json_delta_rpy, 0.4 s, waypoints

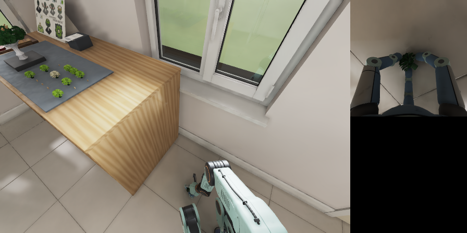R 349 28 27, 26 31 -92, -50 -77 -40, 36, tips 0 -26 147, 23 12 147, -23 13 147. Base. Head -12 50. Camera 100 194 1250, 63 -13 -77, -21 -98 0

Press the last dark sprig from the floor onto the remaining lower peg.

{"arm": {"position": {"x": 0.0, "y": -0.1, "z": -1.6}, "rotation": {"roll": 0.0, "pitch": -0.1, "yaw": 0.0}, "grip": 0.15, "thumb": {"thumb_x": 0.0, "thumb_y": 3.4, "thumb_z": -1.6}, "index": {"index_x": -4.1, "index_y": -1.9, "index_z": -1.7}, "middle": {"middle_x": 4.5, "middle_y": -3.1, "middle_z": -1.7}}, "base": {"forward": 0.3, "left": 0.0, "turn_left": 0.0}}
